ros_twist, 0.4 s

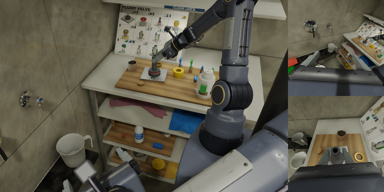R 441 -483 117, 75 10 -65, 13 -99 -1, 42. L 310 284 294, 68 -59 -44, -59 -79 17, 110. Base. Camera 116 498 707, 29 -72 -63, -93 -36 -1

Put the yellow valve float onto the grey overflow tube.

right_twist: {linear: {x: -0.105, y: -0.031, z: 0.126}, angular: {x: -0.02, y: 0.07, z: -0.50}}
right_gripper: {position: 0.076}
left_twist: {linear: {x: -0.001, y: 0.002, z: 0.000}, angular: {x: 0.00, y: 0.00, z: 0.00}}
left_gripper: {position: 0.110}
cmd_vel: {linear: {x: 0.000, y: 0.000}, angular: {z: 0.000}}
